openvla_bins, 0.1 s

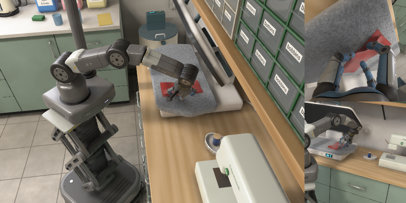R 131 -36 1195, -3 28 96, 2 -96 28, 23, tips 0 -10 123, 43 0 123, 0 26 123, -53 0 123. Camera 897, -3 -74 -67

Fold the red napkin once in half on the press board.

128 127 119 128 128 129 48 128 128 128 128 128 128 128 128 128 128 128 128
